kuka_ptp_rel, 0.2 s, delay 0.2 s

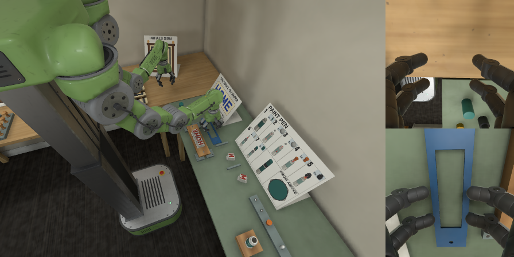R joints -30 26 12 44 150 97 1, 517 51 25, 0 0 -100, -100 1 0, 41, tips 18 -31 136, 18 27 132, -18 27 132, -18 -27 132. L joints 45 -14 44 74 133 130 -93, 349 467 116, 0 0 -100, 100 -1 0, 54, tips 18 35 147, 18 -35 147, -18 -35 146, -18 36 147. Torso joints 786. Base. Camera 177 -598 920, 20 59 -78, 94 -34 -1

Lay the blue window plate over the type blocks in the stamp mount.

R: PTP_REL {A1 -0.13, A2 1.87, A3 -2.18, A4 -2.06, A5 1.31, A6 -3.11, A7 1.46}
R: GRIP(52.5)
L: GRIP(54.4)
